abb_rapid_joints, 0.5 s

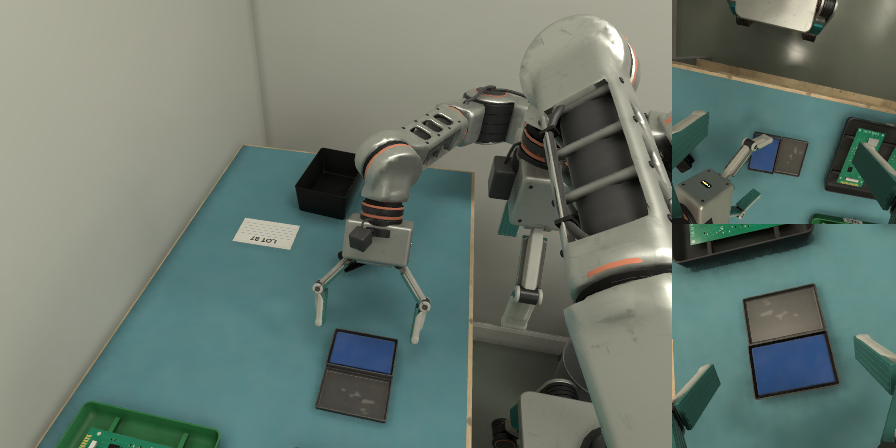R joints 95 16 -79 84 -106 86 -48, 585 68 74, 0 50 -86, 100 0 0, 137. L joints 130 24 -83 104 -99 127 -139, 410 83 259, 0 0 -100, 0 100 0, 144. Torso joints 230. Camera 531 525 702, 17 -73 -66, -98 -22 0
T_ROB_R: MoveAbsJ [94.9,15.8,-78.7,84.2,-106.5,86.3,-47.8], vmax, fine, tool0;
T_ROB_R: g_MoveTo 136.8;
T_ROB_L: MoveAbsJ [129.8,23.7,-82.7,103.5,-99.5,126.5,-139.1], vmax, fine, tool0;
T_ROB_L: g_MoveTo 144.0;
Set_torso [230.0];

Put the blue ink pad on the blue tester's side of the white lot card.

T_ROB_R: MoveAbsJ [91.6,14.7,-80.1,83.6,-108.2,83.0,-46.9], vmax, fine, tool0;
T_ROB_R: g_MoveTo 136.9;
